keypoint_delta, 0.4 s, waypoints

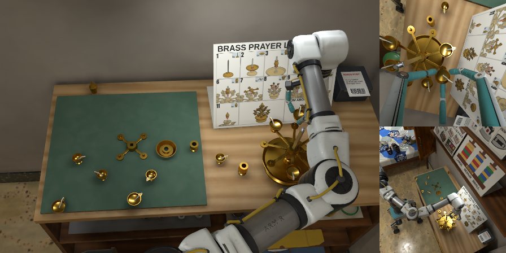R 367 1004 717, 0 100 0, 20 0 98, 37, tips 0 -25 199, 21 13 199, -21 13 199. Base. Camera 1183, 2 83 55, 100 -3 0

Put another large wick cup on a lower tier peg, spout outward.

R500507500503499514497500486t500502499i497498499m503498499 B500500500
